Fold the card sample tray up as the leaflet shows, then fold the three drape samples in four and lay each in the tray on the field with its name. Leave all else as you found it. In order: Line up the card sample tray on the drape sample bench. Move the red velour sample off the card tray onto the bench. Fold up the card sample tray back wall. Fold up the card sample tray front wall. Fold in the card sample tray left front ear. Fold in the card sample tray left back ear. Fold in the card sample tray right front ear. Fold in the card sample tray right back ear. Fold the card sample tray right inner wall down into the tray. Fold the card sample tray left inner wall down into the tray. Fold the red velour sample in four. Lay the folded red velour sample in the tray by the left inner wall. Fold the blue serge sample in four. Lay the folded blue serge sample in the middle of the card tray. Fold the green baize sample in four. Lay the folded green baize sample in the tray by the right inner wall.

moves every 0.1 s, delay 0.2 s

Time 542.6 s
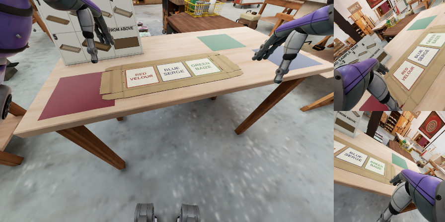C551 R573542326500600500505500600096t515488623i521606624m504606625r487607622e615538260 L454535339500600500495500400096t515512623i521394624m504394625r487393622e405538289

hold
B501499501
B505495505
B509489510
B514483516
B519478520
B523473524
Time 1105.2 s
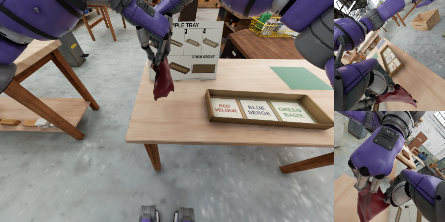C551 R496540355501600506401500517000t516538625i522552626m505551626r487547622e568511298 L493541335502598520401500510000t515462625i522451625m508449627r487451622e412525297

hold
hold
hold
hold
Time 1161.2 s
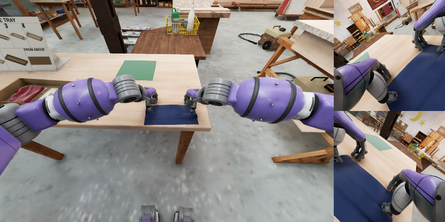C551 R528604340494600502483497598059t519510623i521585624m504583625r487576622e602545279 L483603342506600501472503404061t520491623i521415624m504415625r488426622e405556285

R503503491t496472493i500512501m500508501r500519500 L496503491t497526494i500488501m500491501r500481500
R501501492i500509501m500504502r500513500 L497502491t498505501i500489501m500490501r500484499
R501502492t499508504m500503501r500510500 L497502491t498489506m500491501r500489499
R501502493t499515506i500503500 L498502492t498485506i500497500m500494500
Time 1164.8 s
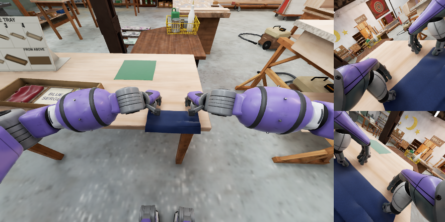C551 R528602336494599513481487597038t515521624i521574625m504575625r487575622e604547275 L489602339508599513471515405035t515476624i521426625m504426625r488425622e406559284

Lt500513501
Rt501495501 Lt500512501
Rt501494501
Lt500512501
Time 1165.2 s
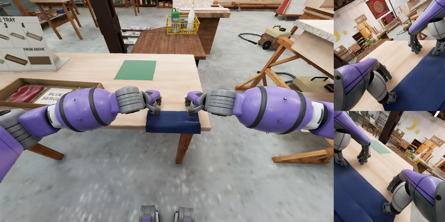C551 R528602336494599513481487597038t515521624i521574625m504575625r487575622e604547275 L488602339508599513471514405039t515480624i521426625m504426625r488425622e406559284

hold
Rt501493501
Lt500511501
R501506499
R500506494t501493501 L499507494
R500506489 L499507488
R500506485t501491501 L499507484
R500506484e504501494 L499507483t501510501e496501495
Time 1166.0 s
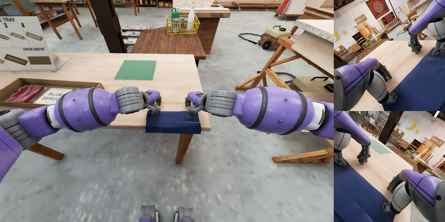C551 R528602335494599513481486597038t515522624i521574625m504575625r487575622e605547274 L488602337508599513471514405041t514482624i521426625m504426625r488425622e405559284

R500506483t501490501 L499507483t502509501
R500506483 L500506483
R500506483t500490501 L500507483
R501506484t500489501 L499507484
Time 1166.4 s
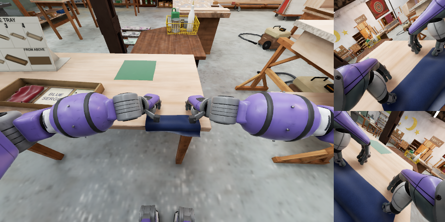C551 R528603329494599513481486597038t515521624i521574625m504575625r487575622e606547272 L488602331508599513471514405041t514482624i521426625m504426625r488425622e404559282

R501506488 L499507488t503509501
R501506494500500500500t500489501 L499507493
Rt500489501 Lt503509501
Rt500489501
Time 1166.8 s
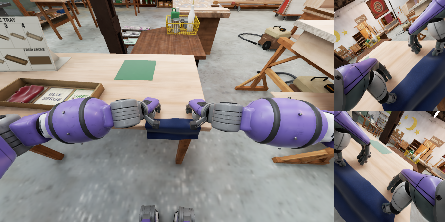C551 R528602325494599513481486597039t515520624i521574625m504575625r487575622e607548271 L488602327508599513471514406040t514481624i521426625m504426625r488425622e403560281

hold
Rt500489501 Lt503510501
Lt504510501
hold
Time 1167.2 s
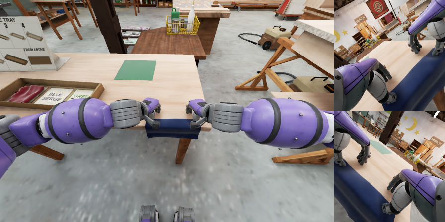C551 R528602325494599513481486597040t515520624i521574625m504575625r487575622e607548271 L488602327508599513471514405040t514480624i521426625m504426625r488425622e403560281

Rt499489501
R500507504 L500507504
R500507511 L500507511
R500508517 L500507517
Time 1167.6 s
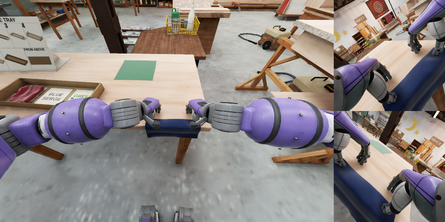C551 R528602325494599513481486597042t515517625i521574625m504575625r487575622e607548271 L488602327507599512471514405041t515482625i521426625m504426625r488425622e403560281

R501508520t499496500 L499507520t502503500
R502509521t499503500e495500506 L498508521t501496500
R502508522t498511500e495500506 L498508522t499490500
R502508522t498515500e495501505 L499508521t498487500
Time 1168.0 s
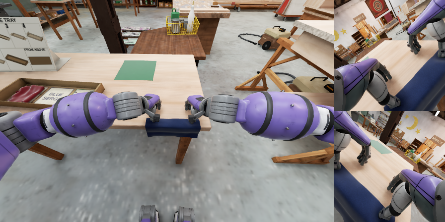C551 R528602332494599512481487597057t516502625i521574625m504575625r487575622e605547275 L488602334507599511470513405055t519495625i521426625m504426625r488425622e404559284

R502508522t498518499 L499508522t497485500
R501508522t499518499 L498508522t497485499
R501507521t499516498 L498507521t497486499
R501506521t500512499 L499507521t497489499e505499505
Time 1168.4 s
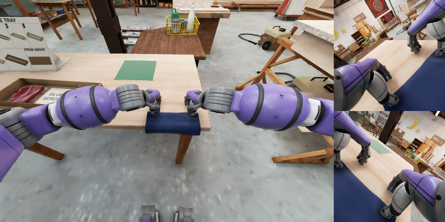C551 R528603340494599512481487597044t514515624i521574625m504575625r487575622e603546278 L488603342507599511471513405044t517484625i521426625m504426625r488425622e406558286

R501506521 L499506522
R500505520 L499506521t499497500
R500505520t500500501 L499505521t499501500
R501505520t500498501 L499504520t499503501
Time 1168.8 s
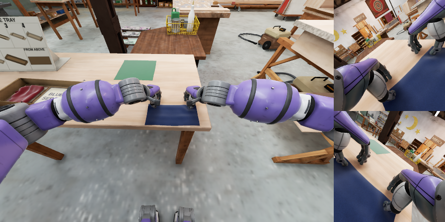C551 R528603348494599513481487597033t515527623i521574625m504575625r487575622e600546280 L488603350507599512471513405033t515474624i521426625m504426625r488425622e409557288

R501504520t500496501e492498507 L499504520t500504501
R500505515t499495501 L499504515t500504501
Rt499495501 Lt500504500
R501505502t499496501 Lt500504500
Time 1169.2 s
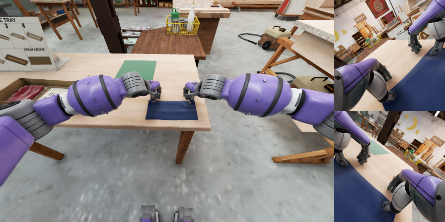C551 R528603355494599513481486597036t515523624i521574625m504575625r487575622e597545283 L488603357508599512471514405037t514478624i521426625m504426625r488425622e411557290

Rt499496501
Ri500499501m500499500r500499500 Lt500502501i500501500m500501500r500501500
R501499501 L499499501
R501490501t499496500i500499500 L499490501
R500484501500495500500 L501484496500504501500
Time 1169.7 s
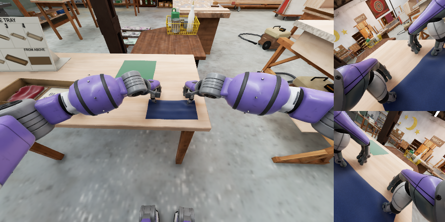C551 R528603356494599513481486597037t515522624i521574626m504574625r487574622e597545283 L488603358508599512471514405038t515479624i521426625m504426625r488425622e412557290

R498483499499488499500t501500500 L502483488499511501500
R497487498498484499500t501502500 L503486482499516502500t500499500
R497488498498483499500 L503488482499517502500
R497488498497483499500 L503489483498517502500e490485499
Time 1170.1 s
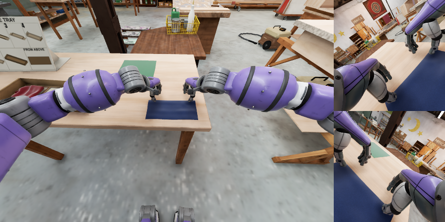C551 R528597355494599511471487595040t515519625i521573625m504574625r487574622e598541282 L488597354507599511462513409039t515480625i521427625m504427625r488426622e408553290

R497488499497483499500e501484503 L503489484498517502500
R496489499498484499500e499485503 L503489483498517502500
R496489500498484499500 L502488483498517502500
R493493499498483500500 L505491485499517502500
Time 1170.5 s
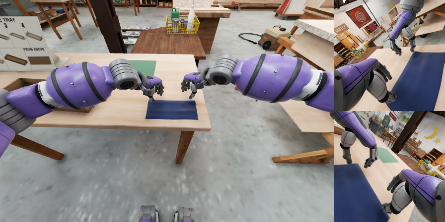C551 R526592354493600506449491585038t515520625i521573625m504574625r487574622e599534283 L489592347506600507440510421038t515480625i521427625m504427625r488426622e405547289

R491499499498483500500 L508500488499517503500
R490502499499482499500 L510503490500518502500
R488502498499482499500 L511503490500519502500
R487503497499482499500 L511503489500519502500
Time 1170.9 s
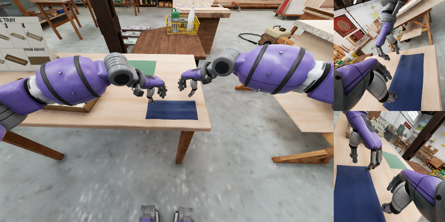C551 R523590354493600502430494571038t515520625i521573625m504574625r487574622e596534285 L492590341504600505422506438038t515480625i521427625m504427625r488426622e404545289

R488503497499483499500 L511503489501518502500
R489503498499482499500 L511503489501518502500
R489503498498483499500 L511503490500518502500
R489503498498482499500 L511502490500518502500
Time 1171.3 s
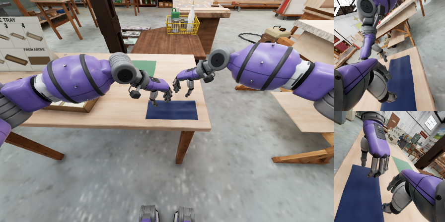C551 R518591353494600499414496551038t515520625i521573625m504574625r487574622e591537289 L496591336503600505408504461038t515480625i521427625m504427625r488426622e407545291

R489503498499483499500e482502510 L510503489500518502500
R489507498500485499500 L512507491501517501500
R488514498500487499500 L514513495500514501500
R487519497499489499500 L515518497500512500500
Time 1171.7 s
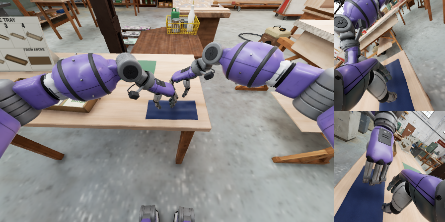C551 R514592352496600496404498528038t515520625i521573625m504574625r487574622e584539293 L500592332501600505401502486038t515480625i521427625m504427625r488426622e411546294

R486519497500490500500 L515519497500512500500e515508507
R490517498500492500500 L510518497500508500500
R496515499 L505515499
R500512501 L501514500500501500500
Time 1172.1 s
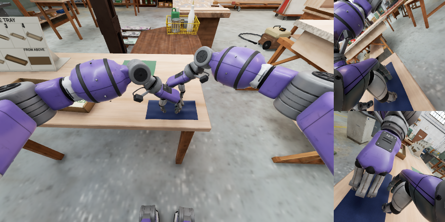C551 R508599351498600495401498512038t515520625i521573625m504574625r487574622e577544295 L507599330502600505400501504038t515480625i521427625m504427625r488426622e418549296

R500513500 L500513500
R500510500 L500510500
hold
Rt500501500 L499508501i500499500
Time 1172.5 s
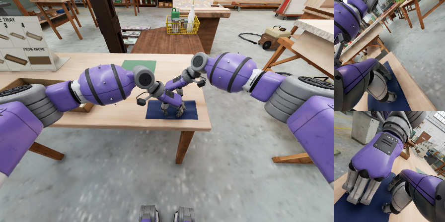C551 R508603351498600495401498511039t515519624i521573625m504573625r487574622e576546296 L507603331502600506400501506038t515480625i521427625m504427625r488426622e418551297

hold
Ri500499500m500499500r500498500 Lt501498499m500501500r500502500
Rt500505500i500495500m500495500r500494500 Lt500494500i500504501m500505500r500505500
Lt500495500r500505500
Ri500495500m500495500r500494499 Li500504500m500505500r500505500
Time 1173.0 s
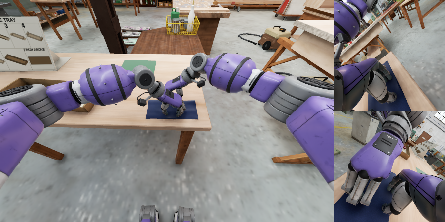C551 R508603351498600495401499511038t515519624i521573625m504573625r487573622e575545296 L507603331501600506400501506038t515480624i521427625m504427625r488427622e419551297

Rt500501500i500495500m500496500r500494499 Lt501495500i500506500m500505500r500505500
Rt500499500i500495500m500496500r500494500 Lt501495500i500506500m500505500r500505500
Ri500495500m500496500 Lt501495500i500506500m500505500r500506500
Ri500495500m500496500r500495500 Lt501494500i500501500m500505500r500506500
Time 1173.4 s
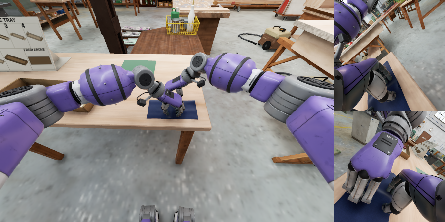C551 R508603351499600495401499511032t515520624i521567625m504567625r487566621e575545296 L508603331502600506400502506030t514477625i521430626m504433625r488433622e418551297

Rt500501500i500495500m500496500r500495500 Lt500494500i500500499m500505500r500506500
Ri500494500m500496500r500495500 Lt500494500m500505500r500506500
Ri500494500m500496500r500495500 Lt500493500m500505500r500506500
Ri500493499m500496500r500495500 Lt501493500m500505500r500506500
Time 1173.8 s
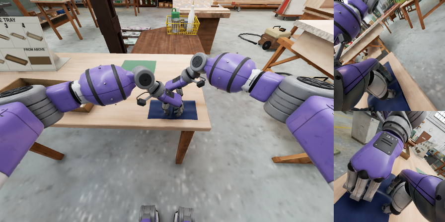C551 R508603351498600495401499511028t515519624i521562626m504562625r487559622e575545296 L508603331503600506400502506022t515472625i521431626m504440625r488440622e418551297

Ri500492499m500496500r500495500 Lt500492499i500499500m500506499r500506500
Ri500498499m500496500r500494500 Lt500491499i500499500m500506499r500506500
Rm500496500r500494500 Lt500490499m500506500r500506499
Rm500495500 Lm500505500
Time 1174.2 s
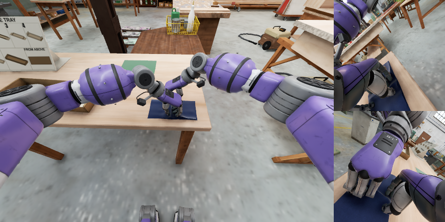C551 R508603351498600495401499511023t515518624i521555626m504557625r487552622e576546296 L507603331501600506400501505015t515468626i521431625m504446625r487448622e419551297

Lt501489499m500505500
Rt500508500i500498500m499500500r500502500 Lt501488498
Rt501521496i500491497m500498498 Lt501488497i500501500m500502499r500494500
Rt503532491i499485494m500494497 Lt503477491i500509498m501506496
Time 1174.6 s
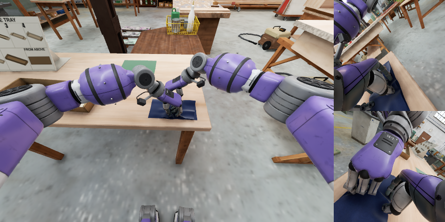C551 R508603351498600495401499511020t515519624i521555625m504553625r487547622e576546296 L507603331501600506400501505009t514465626i521431625m504452626r487453621e419551297

Rt503535488i499483492m501491496r500499500 Lt504466485i500515496m501509495
Rm501492497r500498500 Lt505463482i499516495m501512494r500499500
Ri500486494 Lt504467483m501512494
Rt504525489i502485494m500492497
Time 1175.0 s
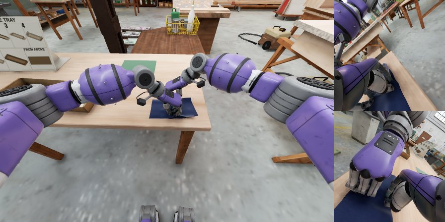C551 R508604351498600495401499511000t515534622i518549623m504550623r487549622e576546296 L507603331501600506400501506000t516457624i521441623m504451626r487447621e419551297

Rt504526489i501484493m500491497r500499500
Rt504527489i500484493
Rt504528489i499483493m500490497 Lt503471484
Rt503529488m500490496
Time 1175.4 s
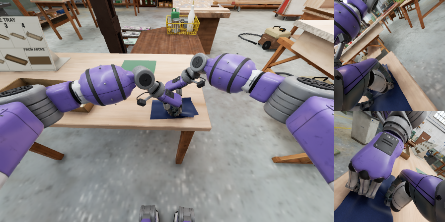C551 R508603351498600495401498511000t515533623i521547624m505549624r487547622e576546296 L508603331502600506400502506000t516454624i520440623m502452625r487448621e419551297

Rt503531488i498483492m501490496
Rt504533486i498483491m502490495
hold
hold
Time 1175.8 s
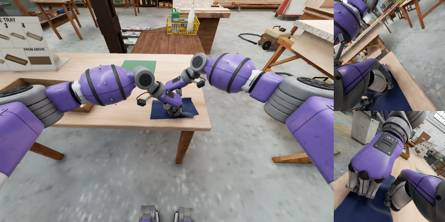C551 R507603351498600495401498511000t515532624i521545624m505548625r487547622e576546296 L508603331502600506400502506000t516454624i520440623m502452625r487448621e419551297

hold
R502506501 L499506500
R502505501
L499505500
R502504501
L499504500
R501503501
L499503500
hold
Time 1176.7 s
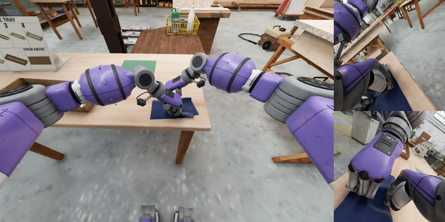C551 R507603351498600495401498511000t515532624i521546624m505548625r487547622e576546295 L507603331502600506400502506000t516454624i520440623m502452625r487448621e418551296

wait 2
L499502499
R501502500 L499501499
R501501500 L499500500
R502500501 L499499500
R502499501 L499498500
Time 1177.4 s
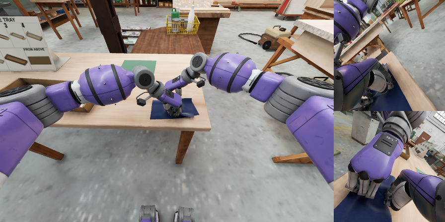C551 R507603351498600495401498511000t515533624i521546624m505547625r487547622e576545295 L507603330502600506400501506000t516454624i520440623m502452625r487448621e418551296

R501498500 L500497499
R500496500 L500497499
R500495501 L500496500
R500494501t503532486 L500495500
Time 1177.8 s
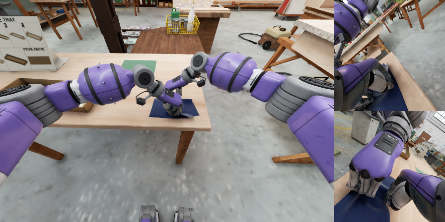C551 R508602350498600495401499511000t516534624i521546624m505547625r487547622e576545295 L507602330502600505400501506000t516454624i520440623m502452626r487448621e418550296

R500493500e501493501 L500493500
R500492500 L500493500
R500491500 L500492500
R500492500 L500492499
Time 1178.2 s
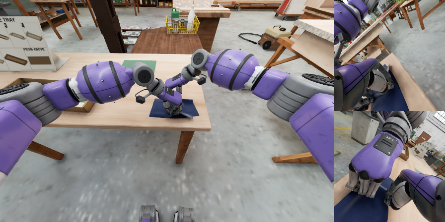C551 R508599351498600495401499511000t515535624i521547624m505546624r487547622e576543295 L507600330502600505400501506000t516454624i520440623m502452625r487448621e418549297

R500492500 L500491500
hold
L500498500
hold
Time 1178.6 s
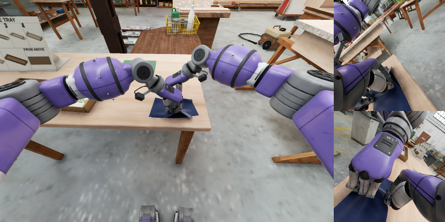C551 R508596351498600495401499511000t515535624i521547624m505546624r487547622e577542296 L507597330502600505400501506000t516454624i520440623m502452625r487448621e418548297

R500500500
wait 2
L500505500499500500500
L500509500498500500500
L501511500
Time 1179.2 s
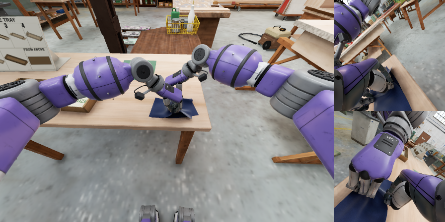C551 R508596351498600495401499511000t515536624i521547624m505546624r487547622e577542296 L507597330502600505400501506000t516454624i520440623m502452625r487448621e418548297

L501510501498500501500
L501510500498500501500
L501510500498500500500
L500508499
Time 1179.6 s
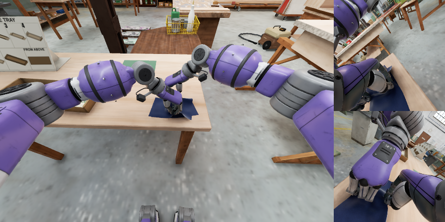C551 R507596350498600495401499511000t515536623i521547625m505546624r487547622e577542296 L507601331501600502400501506000t516454624i520440623m502452625r487448621e419550297

L500506499
L499505499
L499505499
L499504498
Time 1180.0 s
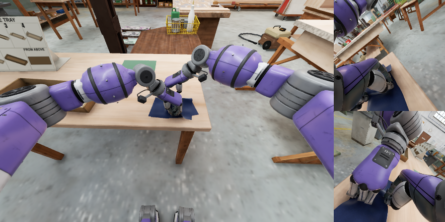C551 R507597350498600495401499511000t515536623i521547625m505546624r487547622e577542296 L508603331501600502400501506000t516454624i520440623m502452625r487448621e420551297

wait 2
Lt503472485
Lt501486493i501501500m502501498r500494501
Lt499515501i501486503m500480503r498478502
Lt499531502i501477502m501467501r500471501
Lt497541501i500478501m501467500r501473499
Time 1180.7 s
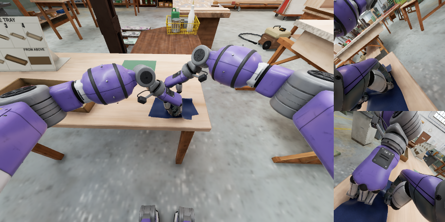C551 R507597350498600495401499511000t515536623i521547625m505546624r487547622e577542296 L508603331501600502400501506000t517453623i520438624m503450625r487444622e420552297

Lt499531500i500483500m503473499r501485498
Lt500525498i500493500m503482498r501494499
Lt501518498i500499500m502488498r500499500
Li500502500
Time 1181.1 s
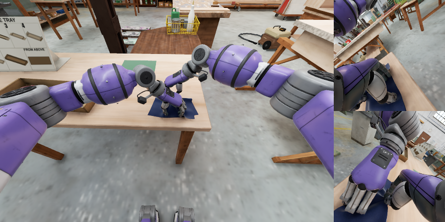C551 R507596351498600495401499511000t515536623i521547625m505546624r487547622e577542296 L508603330501600501400501506058t514488624i521414625m505415625r487414622e420552297

Lt502498501m499501501r500504500
Lt501480501i500506500m498508501
Lt502468499i500513500m499512501
Lt503463495i500517499m499512500
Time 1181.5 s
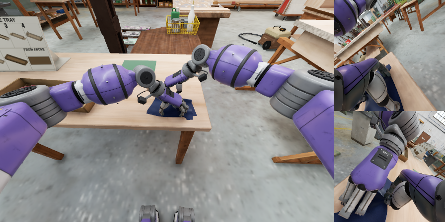C551 R508596351498600495401499511000t515536623i521547625m505546624r487547622e577542296 L508604330502600501400501506072t515498623i521414625m505408624r488416622e420552297

Lt502476495m500510499r500504500
Lt500492499i500509499m500509500r500509500
Lt499503501m500508500r500512500
L499502501t499507503i500501500m500505501r500510500
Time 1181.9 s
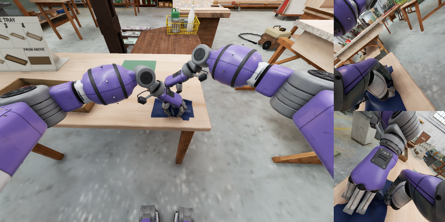C551 R508596351498600495401499511000t515536623i521547625m505546624r487547622e577542296 L508604330502600501400501506021t517461620i521430624m504422624r488420622e420552297

Lt499506502m500504500r500507500
Lt499505502m500502501r500504500
Lt500504501i500499501
Lt500504501i500498501
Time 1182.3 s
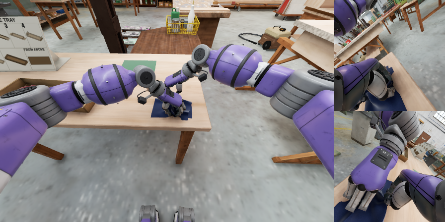C551 R508596351498600495401499511000t515536623i521547625m505546624r487547622e577542296 L508604330502600501400502506023t515468623i521433624m504427624r488432622e420552297

Lr500501500
hold
Lr500501500
hold
Lt500502500
hold
Lt500501500i500499500m500502500
L499503501t501491498i500504499m500504499
L499503502t502480494i500510497m500507498
Lt503472490i500515496m500509498
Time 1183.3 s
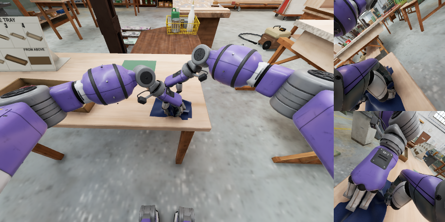C551 R508596351498600495401499511000t515536623i521547625m505546624r487547622e577542296 L508604330502600501400502506027t515472623i521432625m504428625r488434622e420552297

L500501502i500512496m500508498r500501500
L500501502i500510497m500507499r500503500
Lt502486494i499511497r500504500
L500501501t502486493i499512496m500505499r500504500
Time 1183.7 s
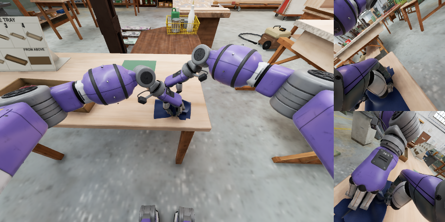C551 R508596351498600495401499511000t515536623i521547625m505546624r487547622e577542296 L508604331501600501400501506001t516454619i521440623m504437622r488435622e420552297

Lt502485493i499513496m500505499r500503500
Lt502484492i500514495m500506499r500503500
hold
Lt502483492i499515495r500502500
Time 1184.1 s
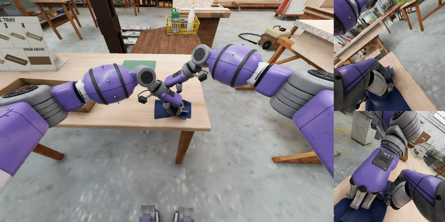C551 R508596351498600495401499511000t515536623i521547625m505546624r487547622e577542296 L508604331501600501400501506000t517454620i522441624m504440623r488441622e420552297

Lm500505498
Lt502482491m500506498r500501500
Lt502481491i499516494r500501500
hold
Lm500506498r500501500
Lm500507498r500501500
L499502501
L499501501t502481490r500501500
L500500501i500517493r500501500e500495502
L500498501t503480490e500495502
L500497501
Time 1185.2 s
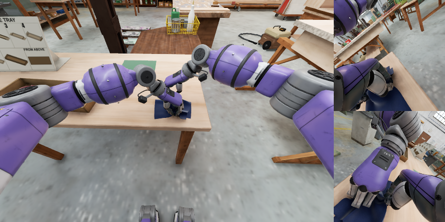C551 R508596351498600495401499511000t515536623i521547625m505546624r487547622e577542296 L508603331501600501400501506000t516454620i520440624m503441624r488443622e420551297

L500495500m501507497r500501500
L499493499
L499491499
L499491499501500500500
